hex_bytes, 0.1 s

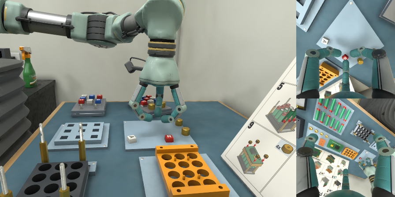R -56 -50 128, 0 100 0, -15 0 99, 142, tips 0 -82 147, 71 41 147, -71 41 147. L 28 179 428, -1 100 0, 12 0 99, 24, tips 0 20 132, 18 -10 133, -18 -10 132. Camera 1025, 1 28 96, 100 -4 0

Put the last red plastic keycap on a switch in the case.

8008008008008008000008008008008008008008008008007C77CC8508017FE764D37800800800800800800800800800
